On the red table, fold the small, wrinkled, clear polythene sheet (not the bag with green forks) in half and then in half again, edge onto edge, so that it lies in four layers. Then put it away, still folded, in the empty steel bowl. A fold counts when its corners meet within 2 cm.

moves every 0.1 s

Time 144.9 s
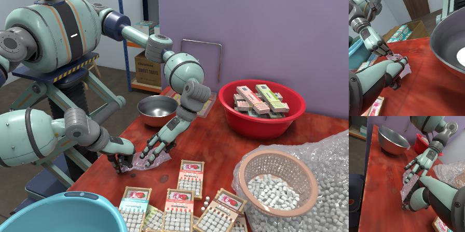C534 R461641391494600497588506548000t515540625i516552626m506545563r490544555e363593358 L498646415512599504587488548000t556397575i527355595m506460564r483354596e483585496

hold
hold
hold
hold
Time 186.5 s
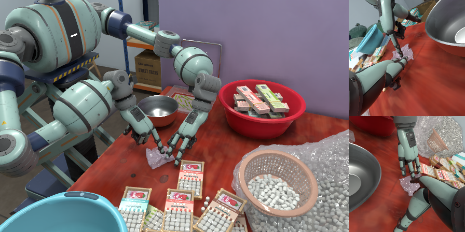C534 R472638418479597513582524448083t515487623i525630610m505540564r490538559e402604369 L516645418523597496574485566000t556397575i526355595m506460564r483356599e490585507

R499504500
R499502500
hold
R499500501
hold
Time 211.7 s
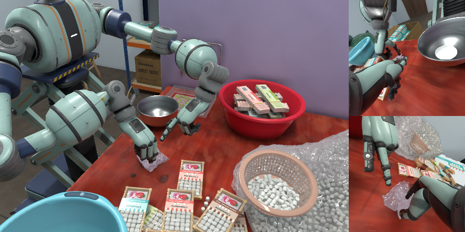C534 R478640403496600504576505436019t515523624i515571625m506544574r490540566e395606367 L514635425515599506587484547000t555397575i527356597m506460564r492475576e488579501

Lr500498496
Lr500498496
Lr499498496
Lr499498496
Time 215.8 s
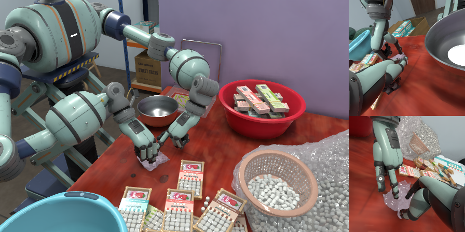C534 R478641403498600502576503435019t515523624i515570626m506543574r490540566e395607367 L506644420513599509582484555000t555397575i527356597m506460564r490462559e485585498

L496496500
L496499499
L496502500
L496503502
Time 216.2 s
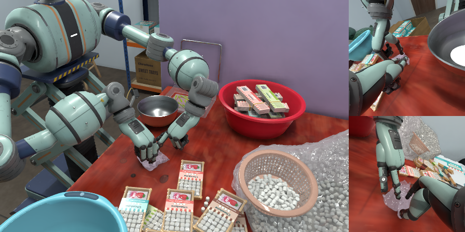C534 R478641403498600502576503435019t515523624i515570626m506543574r490540566e395607367 L506644418513599509582484555000t555397575i527356597m506460564r490462559e484584497

Ri499503500 L497502503
hold
hold
hold
hold
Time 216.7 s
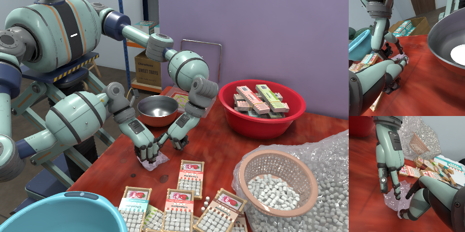C534 R478641403498600502576503435019t515523624i515571625m506543574r490540566e395607367 L506645418513599509582485555000t555397575i527356597m506460564r490462559e484585496

L497500504
L497501504
L497502503
hold
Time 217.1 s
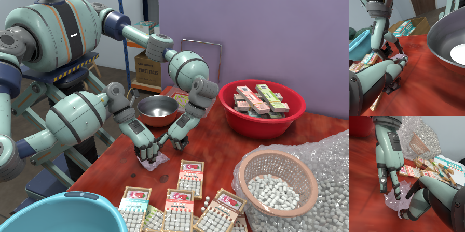C534 R478641403498600502576503435019t515523624i515571625m506543574r490540566e395607367 L506645418512599508582485555000t556397575i527355595m506460564r490462559e484585497

hold
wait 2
L497500504
L497501505
L498501506
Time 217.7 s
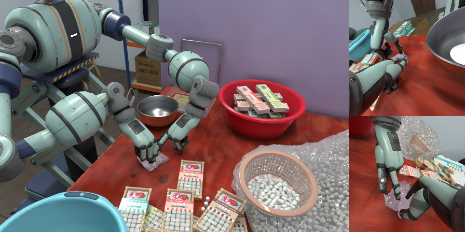C534 R478641403498600502576503435019t515523624i515571625m506543574r490540566e395607367 L506645419512599508582485555000t556397575i526355595m506460564r490462559e484585497

L499501507
L499501507
L498501507
L498501507
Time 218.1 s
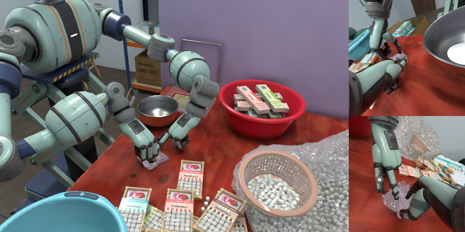C534 R478641403498600502576503435019t515523624i515571625m506543574r490540566e395607367 L506646420512599508582485555000t556397575i526354594m506460564r490462559e485586499

hold
hold
hold
Ri500502501
L498501505
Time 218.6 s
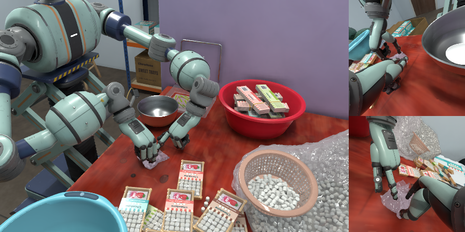C534 R478641403498600502576503435019t515523624i515571625m506543574r490540566e395607367 L506646421512599508582485555000t556397575i526354594m506460564r490462559e486586500

L499501506
L500501507
L499502507
L499502507
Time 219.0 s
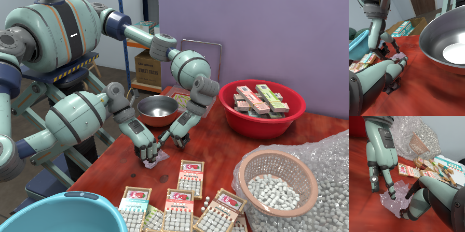C534 R478641403498600502576503435019t515523624i515570626m506543574r490540566e395607367 L507646423512599508582485555000t556397575i525353593m506460564r490462559e487586502

L500501506
L499501505
hold
hold
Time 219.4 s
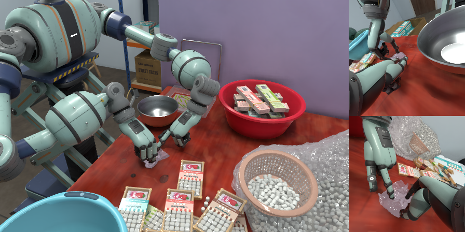C534 R478641403498600502576503435019t515523624i515570626m506543574r490540566e395607367 L507646423512599508582486555000t555397575i525353593m506460564r490462559e488587503

R499499500 L499497503
R499495500i499503500 L499493503
R499491500 L500490503
R498489499500499500500i500500499 L501489504
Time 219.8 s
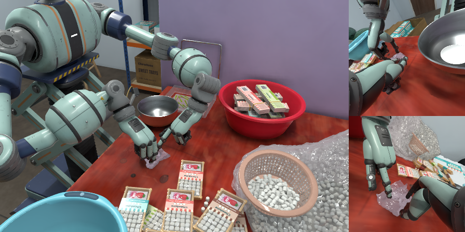C534 R478639403498600502576503435020t515523624i515573626m506543574r490540566e395606367 L508643424513599509582485555000t555397575i527356597m506460564r490462559e488586503

R496488495499493500500i501498500 L504486506
R494487489499487500500i500498500 L507484508
R493486486500483500500 L509484508
R500502504500504500500 L494503500
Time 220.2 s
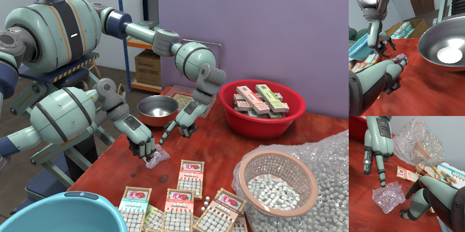C534 R476634399497600501585503448019t515523624i515571626m506543574r490540566e389601363 L512638426513599509582484555000t556397575i527356597m506460564r490462559e489582504

R503508511
hold
hold
hold
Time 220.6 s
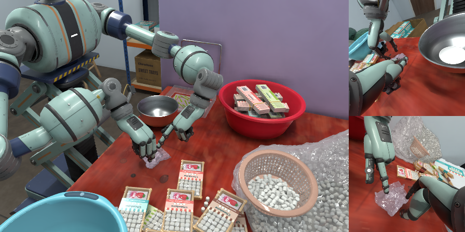C534 R477637401497600501580503440019t515523624i515571626m506543574r490540566e393604365 L510641424513599509582484555000t556397575i527356597m506460564r490462559e489584504

L497498503
hold
R498496497500496500500 L503492506
R495490491500490500500 L508481509499500501500e498485494
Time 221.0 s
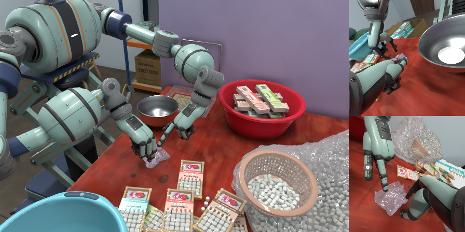C534 R477636401497600501581503442019t515523624i515571626m506543574r490540566e392604365 L510640425513599509582484555000t556397575i527356597m506460564r490462559e489584504

R493486487500486499500 L507481509
R492486487501485499500 L502490505
R492487487501485500500
R493488487500485500500 L497499502
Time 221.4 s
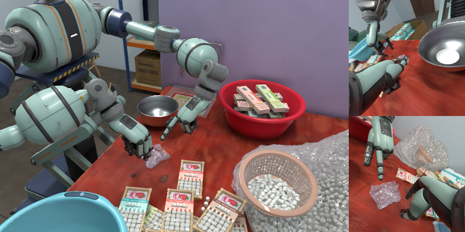C534 R474630394497600501593503463019t515523624i515571626m506543574r490540566e382597360 L513635427512599508582486555000t556397575i527356597m506460564r490462559e490579505

R495491491500489500500
hold
R499498500
hold
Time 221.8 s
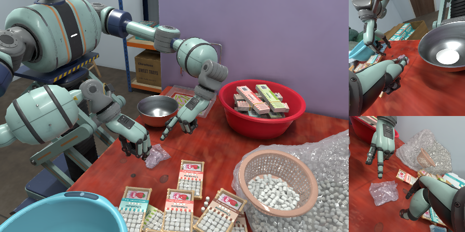C534 R473629393497600501595503469019t515523624i515571626m506543574r490540566e378594359 L513635427512599508582486555000t555397575i527356597m506460564r490462559e490579505

Lt500499500
Lt503503504i499503503
Lt520525516i495512512m500500503
Lt517556535i491522519m500499505r500499503
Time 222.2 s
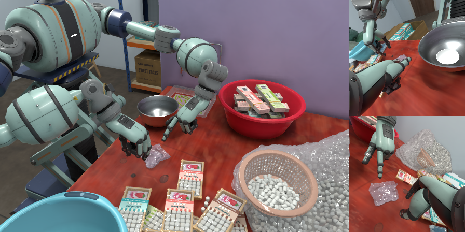C534 R473628393497600501595503469019t515523624i515571626m506543574r490540566e378594359 L513635427512599508582486555000t563403580i525361602m506460564r490462559e490579505

Lt489582544i491530520m501499507r501499504
Lt443591532i494526515m501499506r500498506
Lt450561513m500498505
Lt466532499m500498503
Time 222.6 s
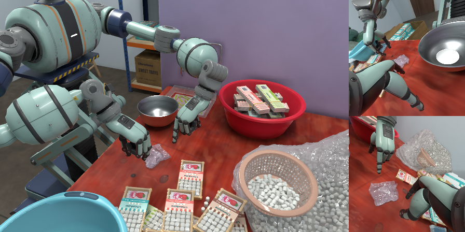C534 R473629393497600501595503469019t515523624i515571626m506543574r490540566e379594359 L513635427512599508582486555061t528502626i516392623m506458572r490460565e490579505

Lt488511497m500498502
Lt494500500i500501500
R499501502503505498500 L494496498497499504500t497494501i500504501
R499502505506511496500 L490492493492498510500t499490501i500506501
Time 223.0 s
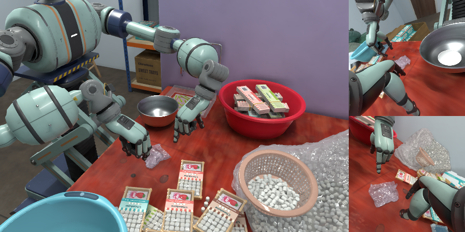C534 R473629393499600504593502465019t515523624i515571626m506543574r490540566e378594359 L512634425508600505582491556063t516507625i516400626m506456574r490460566e490580505

R499503506508515494500 L487490490489497513500t499489500i499506500e492504486
R499503507509516493500 L485489489489497514500t499489499i499506499e491504484
R499503507509516493500 L485489489489498515500t500490500i500504499e488503480
R498504507508515494500 L484491489489498515500t500490500i500503498e487507480
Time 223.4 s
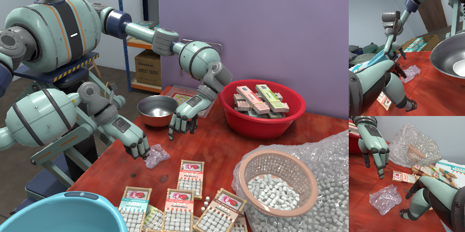C534 R474631397511598516583500444019t515523624i515571626m506543574r490540566e376597360 L506630419486598489579518558045t515493624i515410626m506456574r490460566e489582504

R499504506508516494500 L486489489489497514500t500490500i500504499
R499504507508516494500 L484490491489497514500t500489500i500507500
R499503508509516493500 L478496489492498511500t500490500i500510500
R499503507509516493500e505512505 L473504487495499507500t500492500i500511500
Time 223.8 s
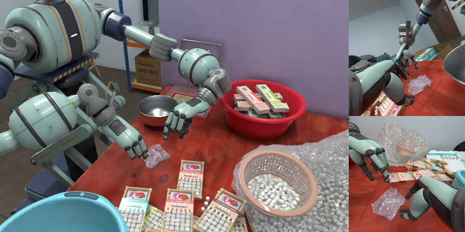C534 R474632400525594524567501426019t515523624i515571626m506543574r490540566e376602361 L499628412469592475572540557027t515480624i515419626m506456574r490460566e487586501

R498505507508515494500 L471511487497499503500t500499500i500511500e490510488
R499505507508515494500 L474514490t500499500i500505500e491507490
R500507507507512495500 L482510496t500499500i500505500e492505488
R501510505504508497500 L490503500500500500500t501495499i501506499m500500499
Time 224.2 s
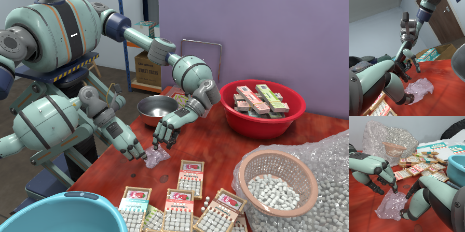C534 R475635402537589528552506414019t515523624i515571626m506543574r490540566e376607363 L491633407468591473571542557021t515478624i515428626m506456574r490460566e485590501

R502514504502504499500 Lt500501500i500501500m499500500
R503515504 L497498503t500497500i500504500m499500500
R502511503 Lt501489498i501511498m500500498r500499498
Lt500501500i499500500m501500500r501500500
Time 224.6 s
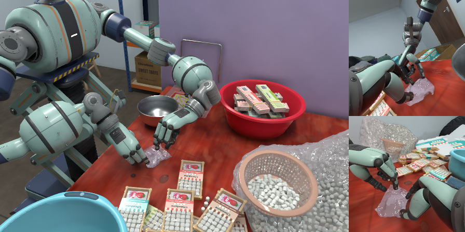C534 R476640404538588528550507413019t515523624i515571626m506543574r490540566e377611365 L491633407467591473571542557013t515473624i516433625m506457573r490460565e485590501

R499500500 Lt499504500i499496500r500500501
Lt499506501i499494501
hold
R499501500
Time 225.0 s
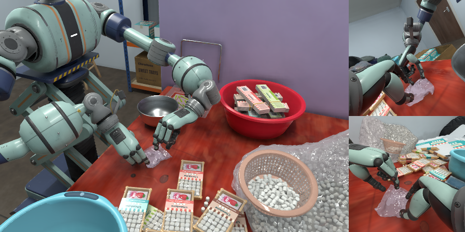C534 R476640404538588528550506413019t515523624i515571626m506543574r490540566e377611365 L491633407467591473571542557019t515477624i515430625m507457574r490460566e485590501

R499502500
R499503500
R499503501
R499503501
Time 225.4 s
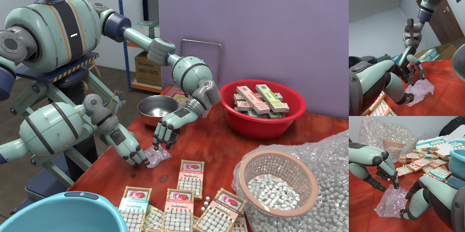C534 R477641403538588528550506413019t515523624i515570625m506543574r490540566e377611366 L491633407467591473571542557019t515477624i515430625m507457574r490460566e485590501

hold
R499504501
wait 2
R499504503497501498500 L495503501
R498505503494502497500 L493507500
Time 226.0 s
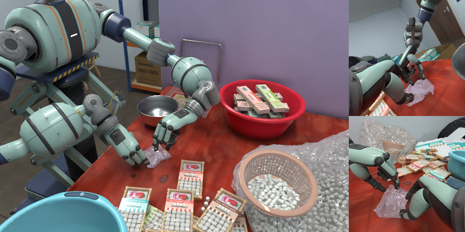C534 R477641403540588525549503413018t515523624i515570625m506543574r490540566e376612366 L491634407467591473571542557019t515477624i515430625m507457574r490460566e485591500

R498504503496502498500 L492508500
L493506500
Rt498499500 L494505501
L495504502
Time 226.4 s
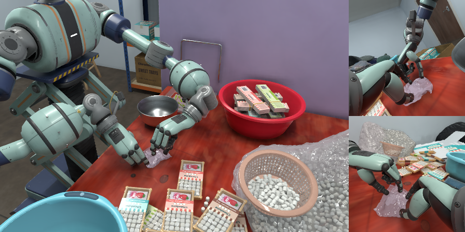C534 R476641404542588522548499412018t516524624i515571626m506543574r490540566e377613367 L489637405467591473571542556019t515477624i515430625m507457574r490460566e483592499

L496502503
R500504501499500500500 L496500503
Rt497498501
hold
L497499503500499500500
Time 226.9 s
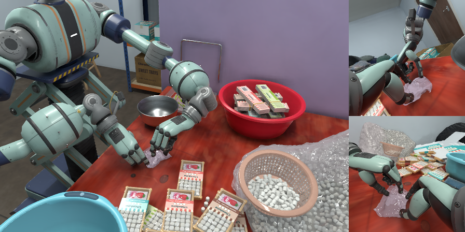C534 R476641404542588521548499412018t516524624i515571626m506543574r490540566e377613367 L489638405467591473571542557019t515477624i515430625m507457574r490460566e483593498

R500505501500500501500 L498499501500496500500
R500505501501499502500 L500499498500493500500
Rt497497500 L501499497500492500500
Rt496497500 L500499497500492500500e500499499
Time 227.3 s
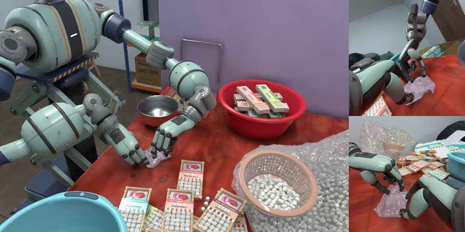C534 R476641404541588523548500412018t516524625i515571626m506543574r490540566e377612366 L490638403469591471566542562019t515477624i515430625m507457574r490460566e484594501

Rt496497500 L499499499
Rt496497500
hold
Rt496496500
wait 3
Ri500501500 L497500503
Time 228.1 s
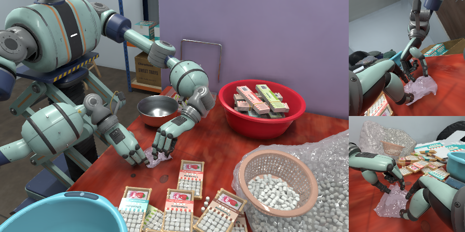C534 R477641404541588523548500412018t516523624i515570625m506543574r490540566e377613367 L490638403471591469563542565019t515477624i515430625m507457574r490460566e485594503

Rt495496501
L498500502
Rt495496501 L498500502
R499505501 L498500502
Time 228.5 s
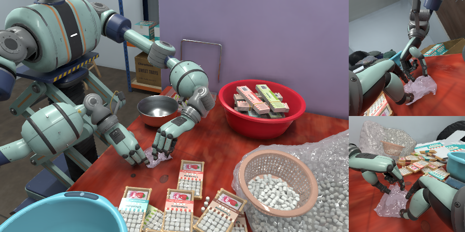C534 R477641404541588523548500412018t515524624i515571625m506543574r490540566e377613367 L490639403471591469563542565018t515476624i515430625m507457574r490460566e485594503

Lt500501500
L497500502
hold
Rt495495500
Lt500500501i500502500
L497499502t500501500i500501500
L495498501t501491498i501511498m500500499r500500499
Rt494495501 L493498501t502478494i503522493m500500497r500500497
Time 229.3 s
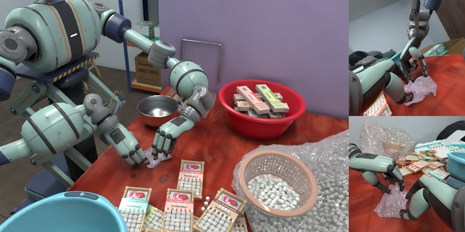C534 R477641404541588523548500412019t515523624i515571625m506543574r490540566e377613367 L490639403471591470563542565014t515474624i515433625m507457574r490460566e485594503

L491498501t503469489i505529488m500500497
L491499501500501500500t501483495i502515495m500500497r500500497
L492499500t500495499i500504500m500500497r500500497
L494499500t500498500i500501501m500500497
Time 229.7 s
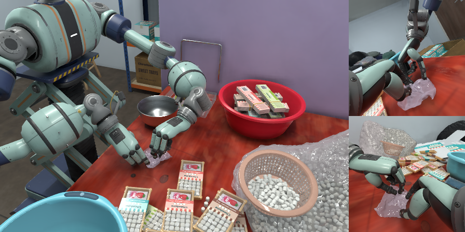C534 R477641404541588523548500412019t515523625i515571625m506543574r490540566e377612367 L487638402470591470564542564000t516461622i517447622m507456569r490460561e485595503

Rt494494500 Lt500499501i500500501m500500497r500499497
Lt500501501i500498501m500500497
Lm500500497r500499498
Lt499502501i499497501m500499499
Lt499503501m500500502r500500501
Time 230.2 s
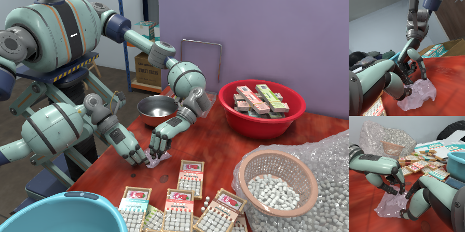C534 R477641404541588523548500412019t515523624i515571625m506543574r490540566e377612367 L487639402470591470564542564000t516462623i517445624m507456565r490458558e485595503

Li499497501m499500503r500500502
Lt500502501m499500504r500501503
Lr500501503
Rt494494500 Lt500501500m500500503
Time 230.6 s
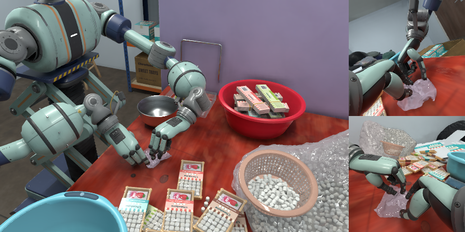C534 R477641404541588523548500412019t515523624i515571625m506543574r490540566e377612367 L487639402470591470564542564001t515465624i516442625m506456569r490459562e485595503

L498499503i500499501r500500502
R499506501501500501500 L500499505500501499500m500500502
R499506501502500502500 L503500507500502499500
L504500508500502500500r500500501
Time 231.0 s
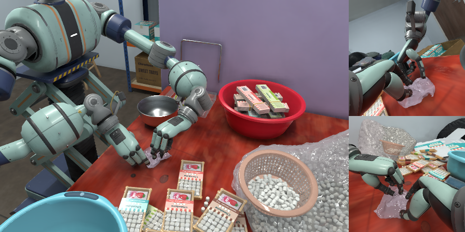C534 R477641403540588524548502412020t515522624i515571625m506543574r490540566e377612366 L488639403470591470565542563002t515465624i516441626m506456572r490459563e486595504

L503500509500502500500m500500501
Rt498499500i500499500 L503500509501502500500t500501501i500499500m500500502r500500502
Rt500506499i500495499m500500499r500500498 L503500509501502500500t500505501i499495500
R499500500500500500500t501511498i501490498m500500497r500500497 L497499501500500500500t500507501i499493500
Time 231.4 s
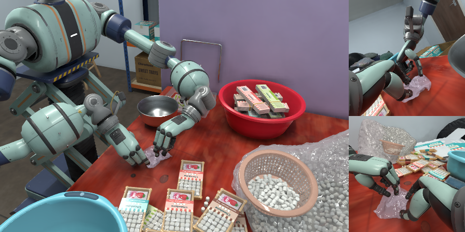C534 R477641403540588524548502412018t515523624i516569625m506543574r490540565e377612366 L490639406469591472567542561006t515468625i516438625m506456574r490459565e486594504

Rt501511498r500500497 Lt500506500
R500499500t501509498i501493498m500500497r500500497
Rt500506499i500495499m500500497r500500497
Rm500500497r500500497 Lt500502500
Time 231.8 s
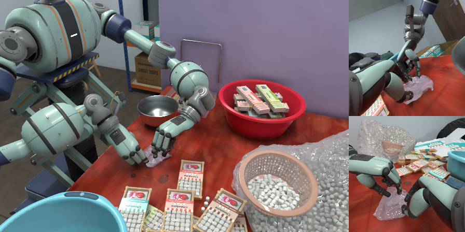C534 R477641403540588524548502412001t516535622i516559623m506543569r490540561e377612366 L489639405469591471566542562012t515472624i515434625m506456574r490459566e486595504

Rt500500501i500500501m500500497r500500497 Lt500502500
Rt499496502i499503502m500500497r500501497 Lt500502500
Rm500501498r500501499
Rt500499501i500500501m500501500r500501501 Lt500502500
Ri500499500m500500502
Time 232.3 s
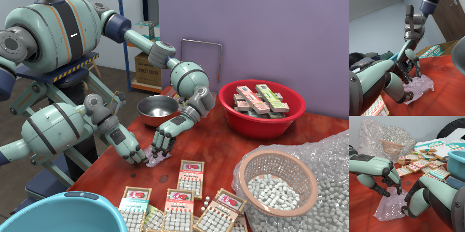C534 R477641403540588524548502412005t515532624i516561625m507544566r490541558e377612366 L489639405469591471566542562012t515472624i515434626m506456574r490459566e486595504

Rm500500503r500500502 Lt500502501
Rr500499503
Rt499492500i502504500m500500502
Rt499490500i504509500 Lt500503500
